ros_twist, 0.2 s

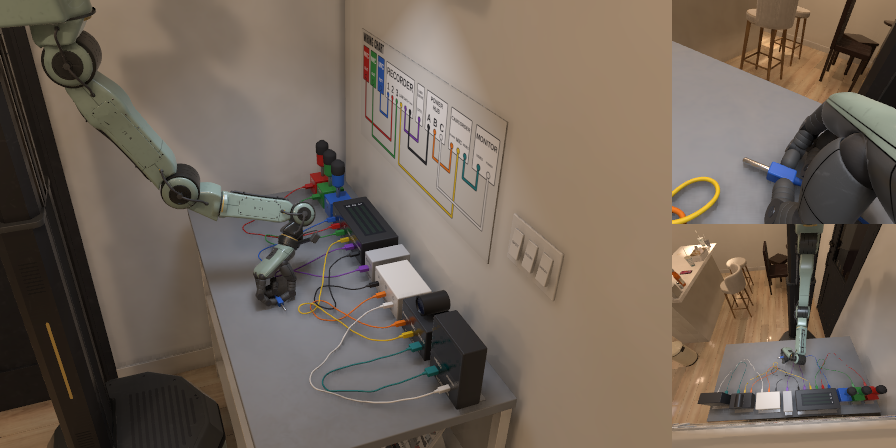R 480 -207 798, 3 -40 -92, -99 -16 3, 2, tips 22 40 127, 25 69 130, 8 52 87, -13 49 77. Base. Camera 211 -1566 1894, 26 81 -52, 95 -32 -1

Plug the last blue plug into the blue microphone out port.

twist: {linear: {x: 0.001, y: 0.000, z: -0.006}, angular: {x: 0.00, y: 0.00, z: 0.00}}
gripper: {position: 0.000}
thumb: {thumb_x: 0.001, thumb_y: 0.015, thumb_z: -0.006}
index: {index_x: -0.002, index_y: -0.015, index_z: -0.007}
middle: {middle_x: 0.000, middle_y: 0.001, middle_z: -0.013}
ring: {ring_x: 0.000, ring_y: 0.000, ring_z: -0.008}
cmd_vel: {linear: {x: 0.000, y: 0.000}, angular: {z: 0.00}}
